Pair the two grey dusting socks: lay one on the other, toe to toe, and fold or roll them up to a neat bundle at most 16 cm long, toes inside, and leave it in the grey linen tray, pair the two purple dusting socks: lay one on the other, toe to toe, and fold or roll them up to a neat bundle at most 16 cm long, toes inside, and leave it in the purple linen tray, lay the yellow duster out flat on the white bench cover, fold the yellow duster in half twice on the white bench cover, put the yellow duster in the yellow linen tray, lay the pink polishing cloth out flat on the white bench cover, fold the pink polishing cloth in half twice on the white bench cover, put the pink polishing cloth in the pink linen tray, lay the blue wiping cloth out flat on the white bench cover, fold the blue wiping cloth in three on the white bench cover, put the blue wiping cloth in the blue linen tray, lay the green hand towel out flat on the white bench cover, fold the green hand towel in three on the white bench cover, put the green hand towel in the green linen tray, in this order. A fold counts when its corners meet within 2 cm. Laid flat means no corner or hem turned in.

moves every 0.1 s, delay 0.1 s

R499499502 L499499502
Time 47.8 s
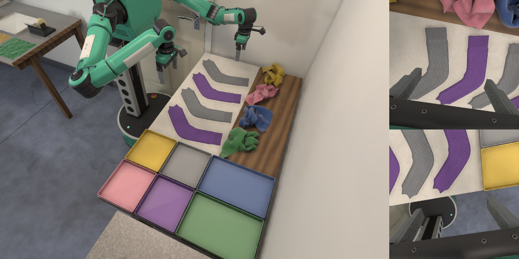C551 R473674470500600500457500410110e394652434 L568693539500600500457500410110e536675619

B500497500
B501488500
R499499500 L499499500 B503476500
B505464500
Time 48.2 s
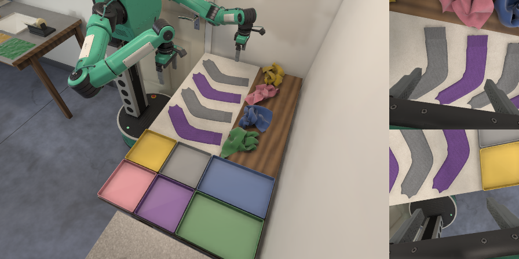C551 R472673467500600500457500410110e393653430 L567693536500600500457500410110e535675614

B506455500
B507446500
B507439501
B508435501
